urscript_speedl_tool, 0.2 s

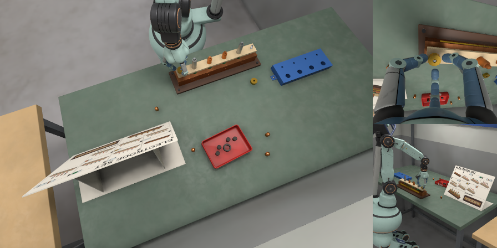R -40 654 453, 10 99 4, 99 -10 -2, 35, tips 0 -25 146, 22 13 147, -22 13 146. Base. Camera 760, -2 95 30, 100 2 0

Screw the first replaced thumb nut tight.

speedl(in_tool([-0.002, -0.003, 0.033, 0.02, -0.01, -2.21]), a=5)
rq_move(203)
set_thumb([0.000, 0.019, 0.006])
set_index([-0.020, -0.016, 0.000])
set_middle([0.015, -0.011, 0.005])
set_base([0.000, 0.000, 0.00])
